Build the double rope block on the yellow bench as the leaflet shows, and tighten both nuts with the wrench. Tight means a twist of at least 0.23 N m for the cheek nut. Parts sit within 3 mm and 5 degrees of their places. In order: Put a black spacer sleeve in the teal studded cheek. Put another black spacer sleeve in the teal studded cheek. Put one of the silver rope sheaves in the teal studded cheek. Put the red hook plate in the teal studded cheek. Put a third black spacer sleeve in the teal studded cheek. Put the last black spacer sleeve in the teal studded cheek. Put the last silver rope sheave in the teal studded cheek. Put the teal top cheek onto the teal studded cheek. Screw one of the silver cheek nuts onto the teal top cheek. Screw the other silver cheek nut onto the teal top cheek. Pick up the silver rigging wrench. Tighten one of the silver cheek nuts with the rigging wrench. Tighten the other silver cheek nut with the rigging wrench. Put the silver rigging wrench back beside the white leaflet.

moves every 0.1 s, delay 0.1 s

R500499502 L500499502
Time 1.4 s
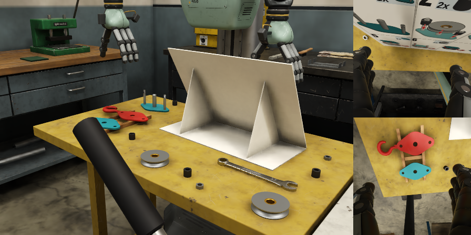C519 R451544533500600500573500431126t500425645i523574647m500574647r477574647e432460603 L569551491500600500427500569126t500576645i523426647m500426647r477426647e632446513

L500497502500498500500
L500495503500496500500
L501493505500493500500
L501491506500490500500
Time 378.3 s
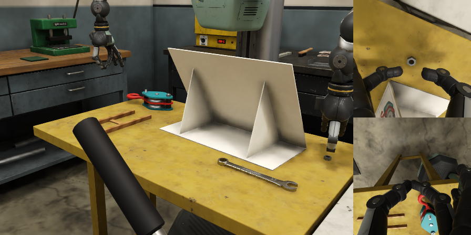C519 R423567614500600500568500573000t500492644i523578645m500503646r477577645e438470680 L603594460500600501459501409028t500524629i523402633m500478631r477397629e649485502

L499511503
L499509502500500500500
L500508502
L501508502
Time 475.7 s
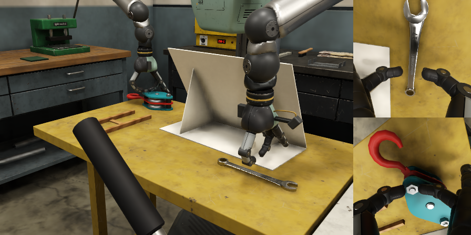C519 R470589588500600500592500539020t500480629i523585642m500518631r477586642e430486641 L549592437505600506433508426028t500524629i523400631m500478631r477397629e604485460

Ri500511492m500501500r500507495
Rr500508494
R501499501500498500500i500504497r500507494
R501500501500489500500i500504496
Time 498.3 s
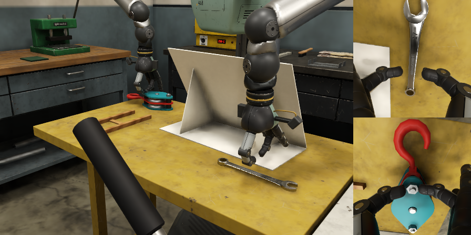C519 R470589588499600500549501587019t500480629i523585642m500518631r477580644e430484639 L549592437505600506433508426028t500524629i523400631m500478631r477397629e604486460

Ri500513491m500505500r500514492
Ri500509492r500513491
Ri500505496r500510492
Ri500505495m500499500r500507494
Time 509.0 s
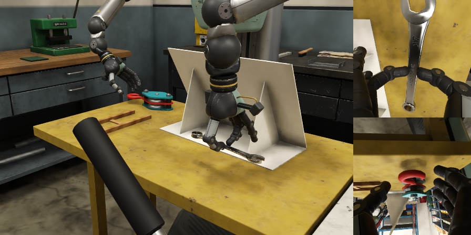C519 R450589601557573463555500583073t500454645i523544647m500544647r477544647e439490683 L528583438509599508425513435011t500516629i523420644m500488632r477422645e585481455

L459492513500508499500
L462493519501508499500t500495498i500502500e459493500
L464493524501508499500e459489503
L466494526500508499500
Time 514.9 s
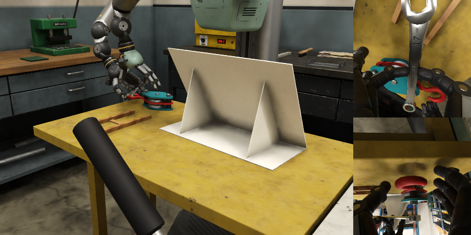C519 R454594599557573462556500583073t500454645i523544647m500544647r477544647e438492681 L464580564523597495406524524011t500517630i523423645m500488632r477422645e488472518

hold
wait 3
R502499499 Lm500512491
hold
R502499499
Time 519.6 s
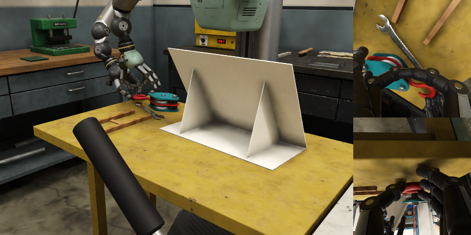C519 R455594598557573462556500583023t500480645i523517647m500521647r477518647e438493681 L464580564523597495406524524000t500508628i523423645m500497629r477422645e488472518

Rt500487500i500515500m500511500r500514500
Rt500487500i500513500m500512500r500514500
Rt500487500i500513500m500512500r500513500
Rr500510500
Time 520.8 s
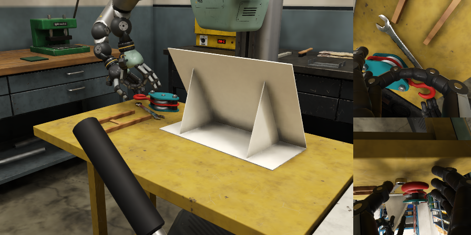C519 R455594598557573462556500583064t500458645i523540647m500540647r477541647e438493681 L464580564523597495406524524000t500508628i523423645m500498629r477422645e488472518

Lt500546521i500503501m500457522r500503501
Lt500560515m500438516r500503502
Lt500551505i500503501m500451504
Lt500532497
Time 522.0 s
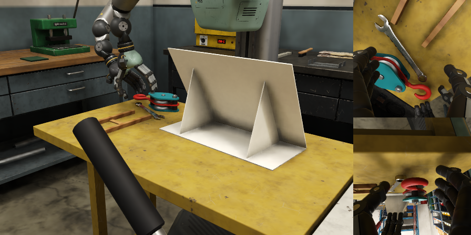C519 R455592598555575463556500583080t500450645i523549647m500549647r477549647e438492682 L463581563521598496404521517108t500564645i523436647m500438647r477436647e488472516

R507484497502501504500 L493501489501485505500t500494500i500511500m500511500r500511500
R510483494504501506500t500495499i500504499 L493501489500484506500t500495500i500511500m500511500r500511500
R515484490505501507500 L494501489500484506500t500495500i500511500m500511500r500511500e506501486
R519486488505500508500 L494502488500484506500t500494500i500512500m500511500r500511500
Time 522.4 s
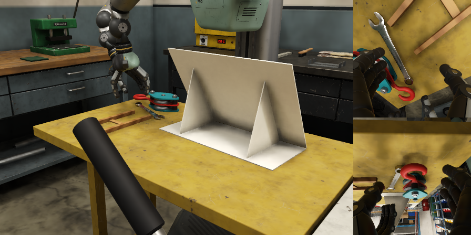C519 R458585596548581466557501582098t500442645i523558647m500557647r477558647e439488684 L459582559514599501401514494089t500557646i523449647m500451647r477449647e491474509

R520488487506500508500t500499500 L493501488499484505500t500492500i500512500m500511500r500511500
R520490486506501508500 L493501489499484505500t500491500i500512500m500512500r500511500
R521493486506501508500e490493476 L493502489498484505500t500490500i500512500m500512500r500511500
R522493486506500508500 L494501490498486505500t500490500i500512500m500512500r500512500
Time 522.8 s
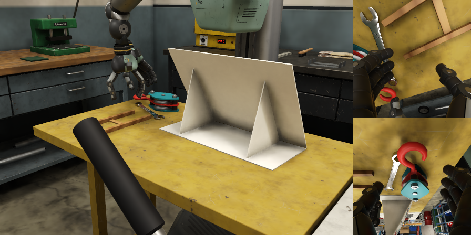C519 R466581591538588472558501581099t500441645i523558646m500558647r477558647e437486679 L455583554505600502405506469068t500549646i523463647m500464647r477461647e493475503

R522493485506500508500 L495501492498488504500t500490500i500512500m500512500r500512500
R521494486506500508500 L497500494499491503500t500491500i500511500m500506500r500512500
R521495486506500508500 L498500495499493502500t500490500i500505500m500506500r500506500
R522496486505500508500 Lt500489500i500504500r500505500
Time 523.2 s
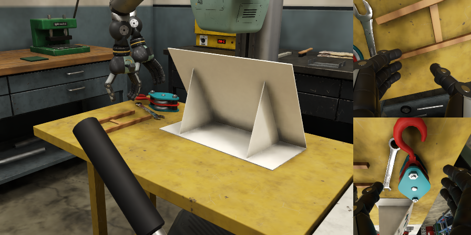C519 R475578585526595481558500581099t500440645i523558646m500558647r477558647e432483665 L453583550500600500411500454046t500539646i523476647m500475647r477475647e495477500

R522497487505501508500 Lt500488500
R520499488505501507500 Li500501500
R517501489504500506500 Lt500496498i500503499m500503499r500503499
R515502490503500504500 Lt500497499i500501500m500501500r500501500
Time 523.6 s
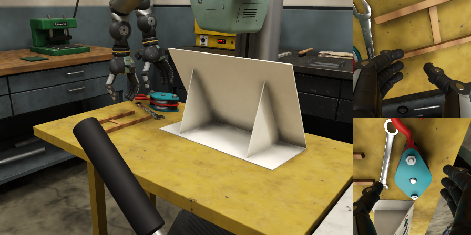C519 R483578579516598488559501581099t500440645i523558646m500558647r477558647e430481644 L452583550500600499412499452032t500528646i523478647m500478647r477478647e495477500

R513503492502500503500
R509503495502500502500 Lt500495499i500501500m500501500r500502500
R507502496502500502500 Lt500492498i500503499m500503499r500504499
Lt500500501i500499500m500499500r500499500
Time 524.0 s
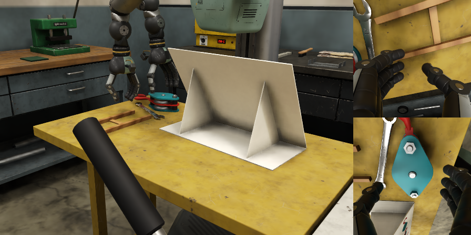C519 R487579576511599491559500581099t500440645i523558646m500558647r477558647e431482631 L452583550500600499412499452028t500525644i523479647m500479647r477479647e495477500

Lt500500501m500499500r500498500
Lt500501501
Lr500499500
hold
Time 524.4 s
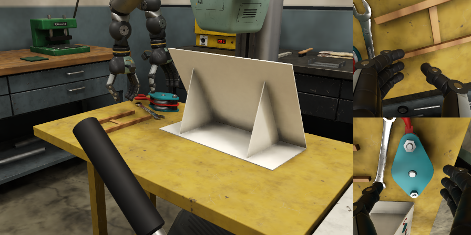C519 R488580576511599492559501581099t500440645i523558646m500558647r477558647e431482629 L452583550500600499412499452027t500524645i523479646m500479647r477479647e495477500

hold
hold
L502500500
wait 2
L501499500
hold
R502501500
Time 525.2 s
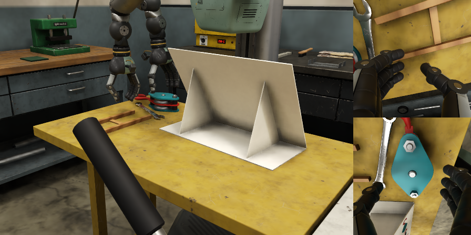C519 R488580576511599492559500581099t500440645i523558646m500558647r477558647e431482629 L453584550500600499412499452027t500523645i523478647m500479647r477479647e495477500

R502503500
R501505501
R501508501
R501510500
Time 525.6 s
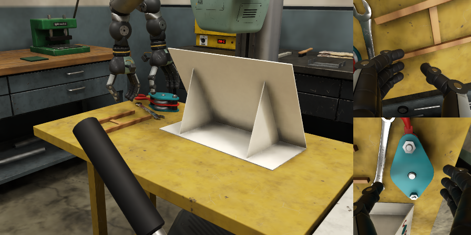C519 R488582576511599492559500581099t500440645i523558646m500558647r477558647e431483629 L453584550500600499412499452027t500523645i523478647m500479647r477479647e495477500

R502511501
R502511501500499500500
R502509501
R501506500
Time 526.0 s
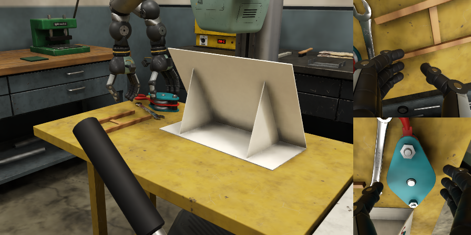C519 R488587576511599492558500581099t500440645i523558646m500558647r477558647e431487629 L453584550500600499412499452027t500523645i523478647m500479647r477479647e495477500

R501505500
R501503501
R501501501
R501500500
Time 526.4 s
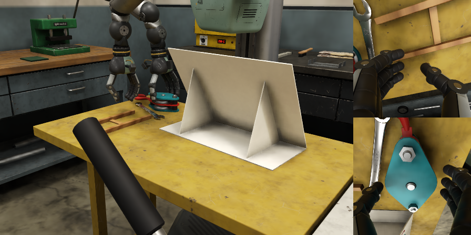C519 R488589576511599492558500581099t500440645i523558646m500558647r477558647e432489629 L453584550500600499412499452027t500523645i523478647m500479647r477479647e495477500

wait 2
Rt500503500i500496501m500499500r500498500
Rt500505500i500494501m500497500r500496500
Rt500505500i500494500
Rm500497500r500496500
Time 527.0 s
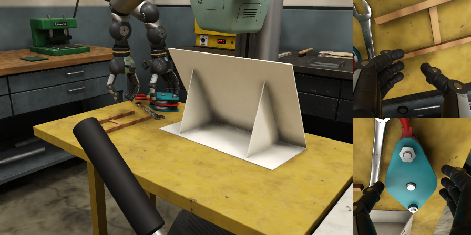C519 R488589576511599492558500581095t500443645i523555647m500556647r477556647e432489629 L453584550500600499412499452027t500523645i523478647m500479647r477479647e495477500

Ri500496500m500496500r500496500
Rt500502500i500495500r500496500
Rt500503500i500495500m500496500r500496500
Rt500503500i500495500m500496500r500496500
Rt500504500i500495500m500496500r500495500
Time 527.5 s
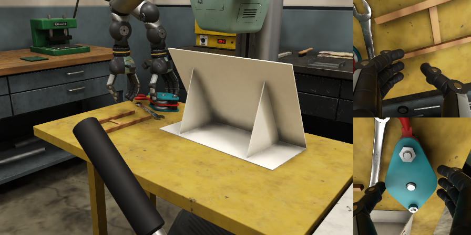C519 R488589576511599492558500581088t500446645i523548647m500552647r477551647e432489629 L453584550500600499412499452027t500523645i523478647m500479647r477479647e495477500

Rt500504500i500495500m500496500
Rt500504500i500495500m500496500r500495500
Rt500505500i500495500m500496500r500495500
Rt500505500i500495500m500496500r500495500
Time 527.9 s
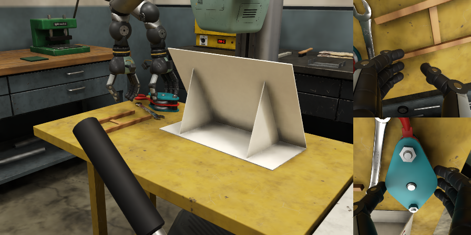C519 R488589576511599492558500581082t500448645i523543647m500549647r477546647e432489629 L453584550500600499412499452027t500523645i523478647m500479647r477479647e495477500

Rt500506500i500495500m500496500r500495500
Rt500506500m500496500r500495500
Rt500507500i500495500m500496500r500495500
R501499501500501500500t500502501m500496500r500495500
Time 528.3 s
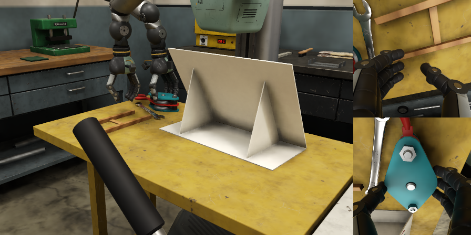C519 R488589576511599492558501582079t500449645i523541647m500547647r477541647e432489629 L453584550500600499412499452027t500523645i523478647m500479647r477479647e495477500

Rt500502500m500496500r500495500
R500498501m500496500r500495500
Ri500495499m500496500r500495500
Rm500496500r500495500
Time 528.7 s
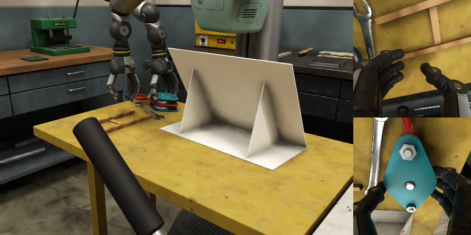C519 R488589576511599491558501581079t500448645i523540647m500545647r477538647e432489629 L453584550500600499412499452027t500523645i523478647m500479647r477479647e495477500

Ri500495499
R500498501m500496499r500495499
R501498502r500495499 L503500501
R502498505m500496500r500495500 L504501503
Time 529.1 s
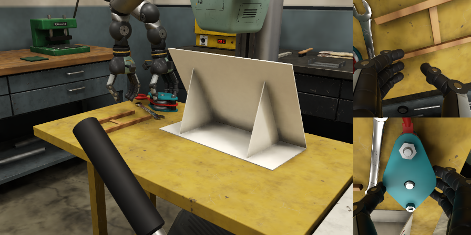C519 R489589576511599491558501581078t500448644i523539647m500544647r477537647e431489629 L453584550500600499412499452027t500523645i523478647m500479647r477479647e495477500

R502499508i500495499m500495500r500495500 L505502504
R503499512i500495500m500495500r500495500 L507502505
R504499516t500506501i500495500m500495500r500495500 L509501506
R505499518t500507501i500495500m500495500r500495500 L510501506
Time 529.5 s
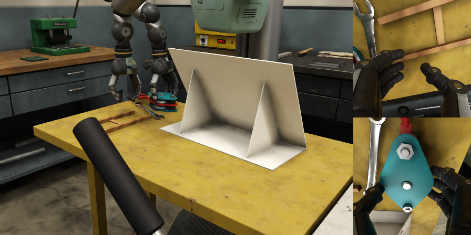C519 R489589579511599491558501581079t500444644i523536647m500541647r477533647e431490631 L454585551500600499412499452027t500523645i523478647m500479647r477479647e495478500

R506499517i500494500m500495500r500495500 L511503507
R507499517t500507501m500495500r500494500 L512504508500499500500
R507499516i500494500m500495500r500494500 L514504509
R506498516i500493499m500495500r500494500 L516504509
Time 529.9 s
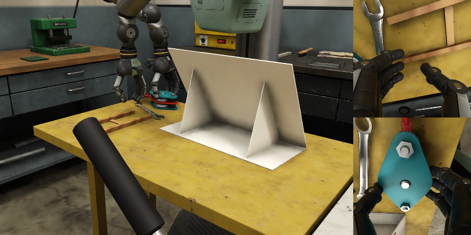C519 R490589585511599491559501581077t500442644i523534648m500538647r477529647e431490635 L459586554500600499412499452027t500523645i523478647m500479647r477479647e495479500

R506498517i500493499m500495500r500494500 L517504510
R506498515i500492499m500494500r500494500 L515504510
R506497514i500492499r500494500 L515506510501500500500
R505497511i500497498m500494499r500494499 L515507508
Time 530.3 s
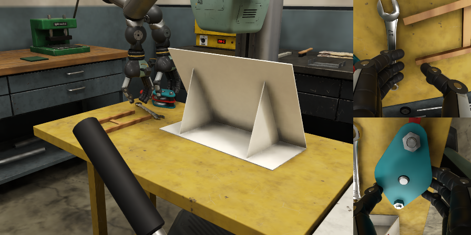C519 R492589591511599491558501581073t500443644i523531648m500534647r477522647e430491639 L465588558500600499413499451027t500523645i523478647m500479647r477479647e494481501

R503497508i500497498m500493499r500494499 L515506507
R502497505r500494500 L514506507
Ri500498499m500494499 L512505506
Rm500494499r500496500 L509504504
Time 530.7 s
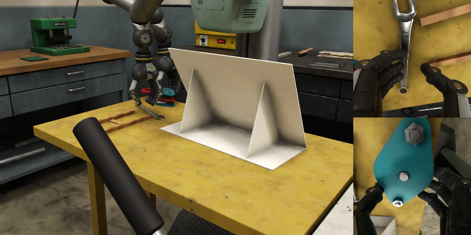C519 R493589595511599491558501581067t500445645i523533648m500530647r477515646e430492642 L471591562500600500413500451027t500523645i523478647m500479647r477479647e494484501

Ri500498499m500494500r500495500 L507503503
Ri500498499r500495500 L505502503
Ri500498499m500493499r500495500
Ri500498499m500492499r500495500
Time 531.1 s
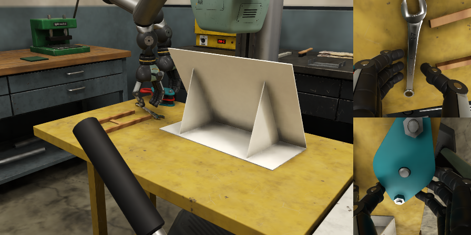C519 R493589595511599491558501581063t500447645i523535647m500527648r477510647e430492642 L474593563500600500413500451027t500523645i523478647m500479647r477479647e494486501

R500497500i500499499m500491499r500495500
hold
Ri500499499m500490498
Ri500499500m500491498
